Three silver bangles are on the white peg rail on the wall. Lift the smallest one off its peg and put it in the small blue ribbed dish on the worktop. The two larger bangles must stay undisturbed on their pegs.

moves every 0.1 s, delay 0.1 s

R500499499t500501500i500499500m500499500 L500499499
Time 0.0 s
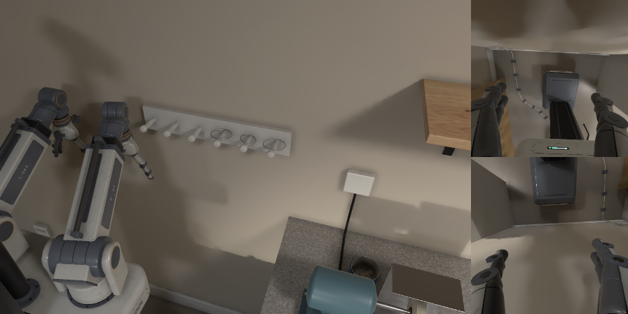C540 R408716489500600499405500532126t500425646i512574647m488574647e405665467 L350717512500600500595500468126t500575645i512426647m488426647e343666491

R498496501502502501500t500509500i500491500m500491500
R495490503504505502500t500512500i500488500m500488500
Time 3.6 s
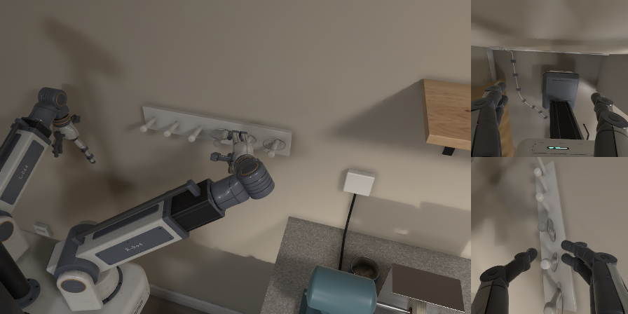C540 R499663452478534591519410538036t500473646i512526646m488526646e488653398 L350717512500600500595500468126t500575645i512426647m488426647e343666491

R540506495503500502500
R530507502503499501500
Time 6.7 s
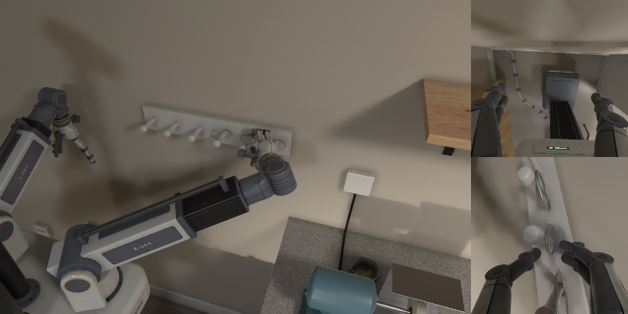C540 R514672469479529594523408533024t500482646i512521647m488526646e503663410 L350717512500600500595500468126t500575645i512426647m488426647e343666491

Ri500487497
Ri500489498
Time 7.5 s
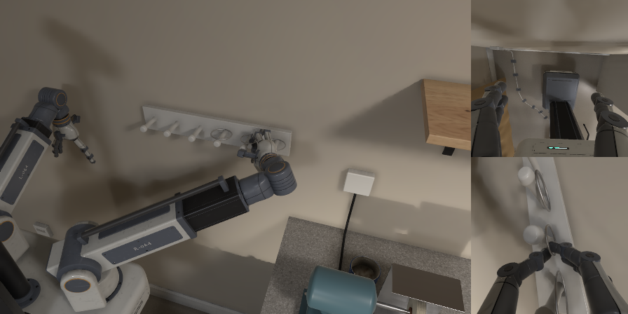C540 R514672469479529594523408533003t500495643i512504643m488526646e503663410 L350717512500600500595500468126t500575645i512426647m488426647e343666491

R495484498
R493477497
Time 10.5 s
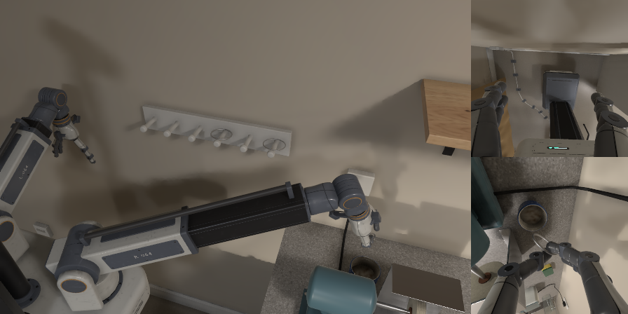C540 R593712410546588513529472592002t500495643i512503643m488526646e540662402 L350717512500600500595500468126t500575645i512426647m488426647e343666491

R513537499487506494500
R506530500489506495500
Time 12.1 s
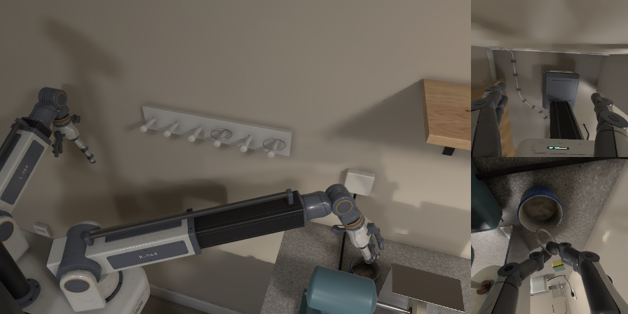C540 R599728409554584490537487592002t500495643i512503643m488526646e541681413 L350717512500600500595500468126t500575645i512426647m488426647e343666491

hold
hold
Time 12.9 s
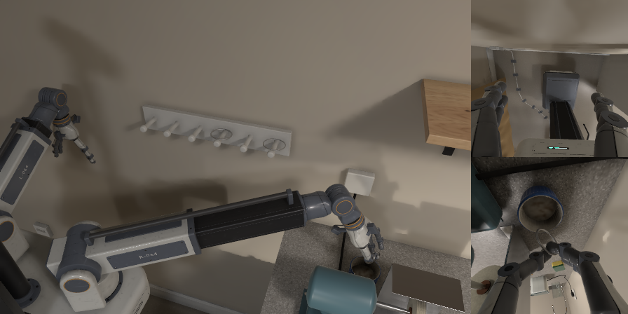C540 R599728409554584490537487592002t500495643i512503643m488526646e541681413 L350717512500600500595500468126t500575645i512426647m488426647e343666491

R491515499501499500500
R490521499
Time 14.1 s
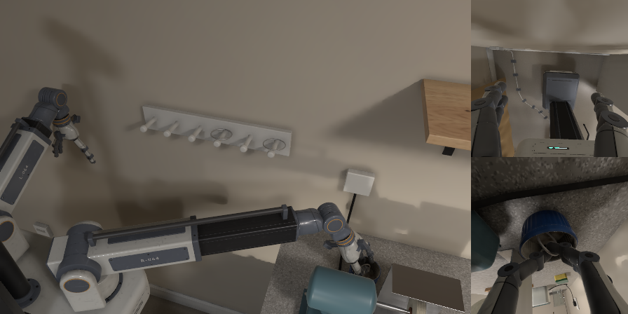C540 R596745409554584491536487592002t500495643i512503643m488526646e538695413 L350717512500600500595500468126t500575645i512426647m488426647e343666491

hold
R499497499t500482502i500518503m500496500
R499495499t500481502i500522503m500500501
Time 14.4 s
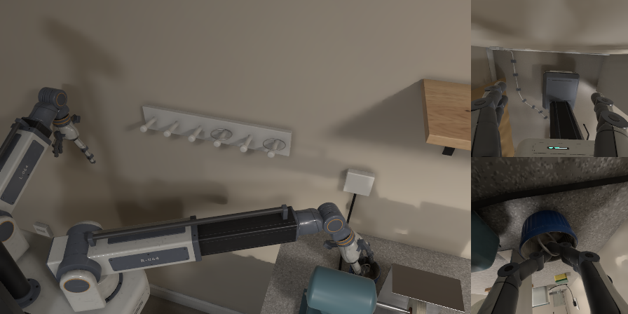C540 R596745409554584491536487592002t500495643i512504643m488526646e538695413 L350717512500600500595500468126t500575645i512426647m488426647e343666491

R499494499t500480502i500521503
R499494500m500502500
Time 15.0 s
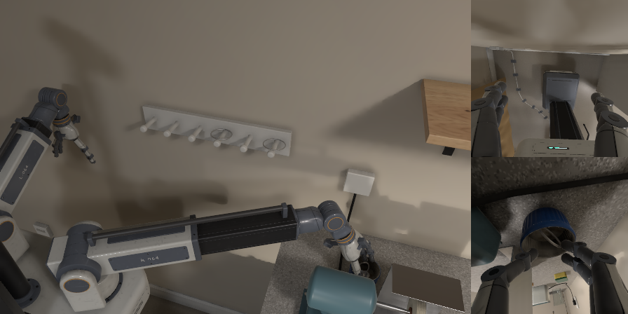C540 R596743409554584491536487592036t500473646i512526647m488526646e538692413 L350717512500600500595500468126t500575645i512426647m488426647e343666491

R492474501
R489467501
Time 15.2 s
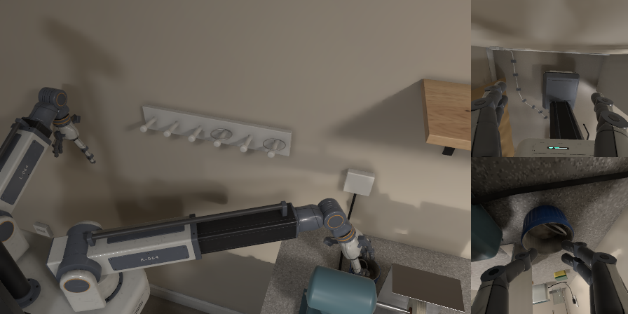C540 R595739409554584491536487592036t500473646i512526647m488526646e536689413 L350717512500600500595500468126t500575645i512426647m488426647e343666491

R485460502
R482457502
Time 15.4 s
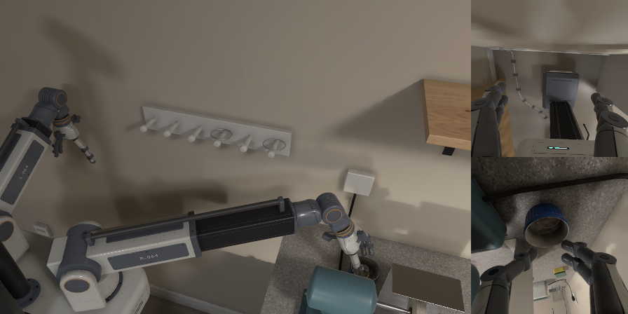C540 R592732410554584491536487592036t500473646i512526647m488526646e534682413 L350717512500600500595500468126t500575645i512426647m488426647e343666491

R482460502
R486468502
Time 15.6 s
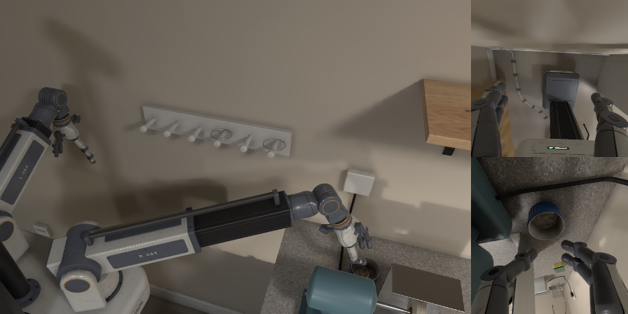C540 R589724410554584491536487592036t500473646i512526647m488526646e530675413 L350717512500600500595500468126t500575645i512426647m488426647e343666491

R492482501
R497492500
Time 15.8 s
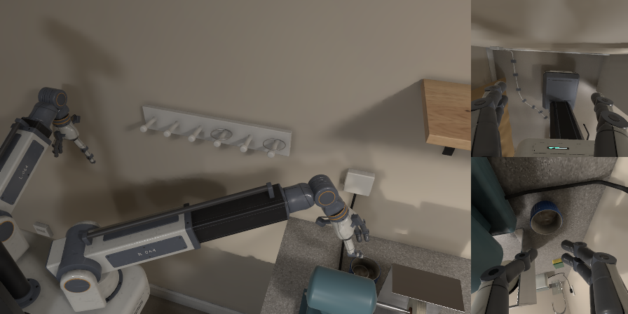C540 R586718411554584491536487592036t500473646i512526647m488526646e529672414 L350717512500600500595500468126t500575645i512426647m488426647e343666491

hold
hold
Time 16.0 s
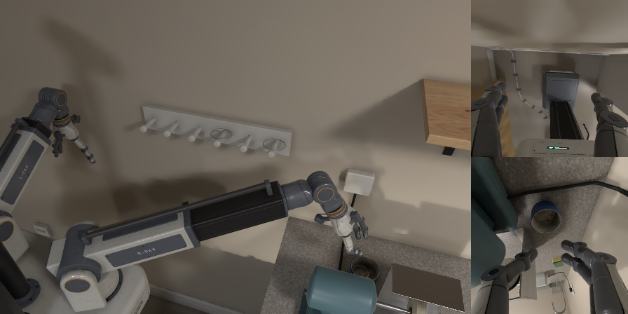C540 R586717411554584491536487592036t500473646i512526647m488526646e529672414 L350717512500600500595500468126t500575645i512426647m488426647e343666491

hold
hold
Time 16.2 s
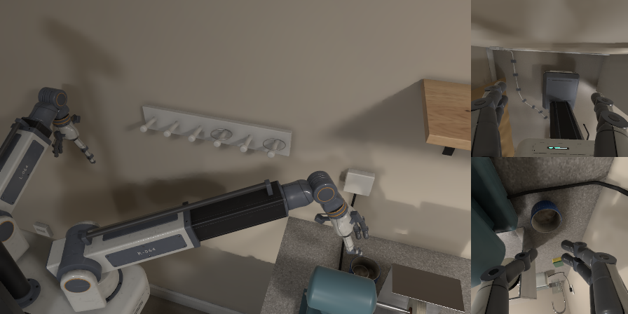C540 R586717411554584491536487592036t500473646i512526647m488526646e529671414 L350717512500600500595500468126t500575645i512426647m488426647e343666491

hold
hold
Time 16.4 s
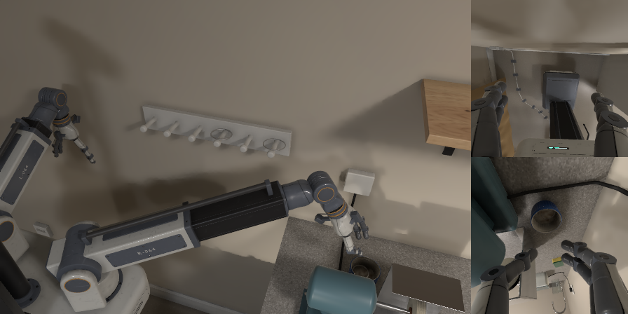C540 R586717411554584491536487592036t500473646i512526647m488526646e529672414 L350717512500600500595500468126t500575645i512426647m488426647e343666491

hold
hold
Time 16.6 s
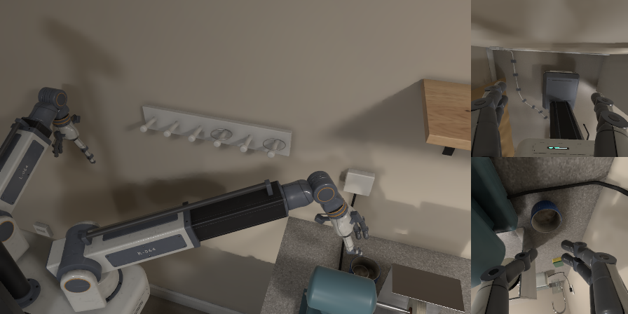C540 R586717411554584491536487592036t500473646i512526647m488526646e529672414 L350717512500600500595500468126t500575645i512426647m488426647e343666491

hold
hold
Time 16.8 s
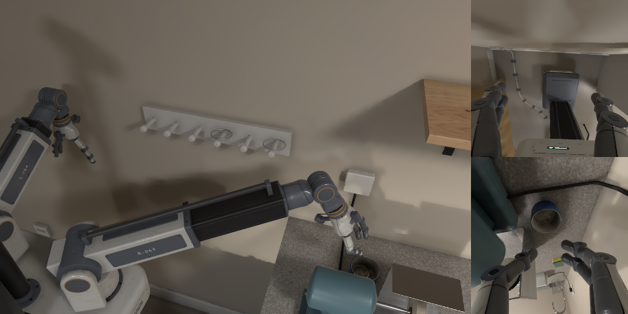C540 R586717411554584491536487592036t500473646i512526647m488526646e529672414 L350717512500600500595500468126t500575645i512426647m488426647e343666491

done
